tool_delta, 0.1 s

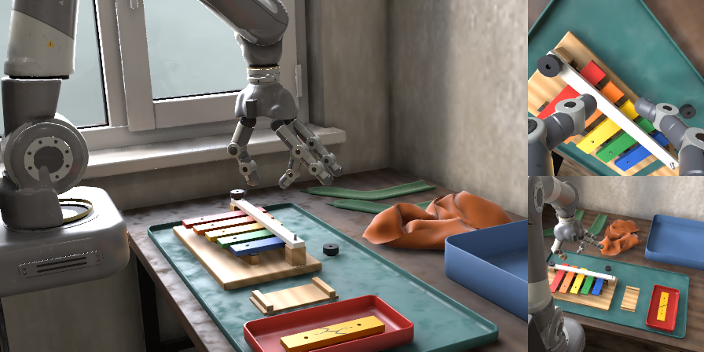R -8 316 1212, 0 100 0, 91 0 -42, 41, tips 0 -33 176, 30 124 157, 0 31 178, -30 125 157. Camera 1197, -1 25 97, 100 5 0

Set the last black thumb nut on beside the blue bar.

R492520500500500462499t500500500i500501499m500499500r500500501
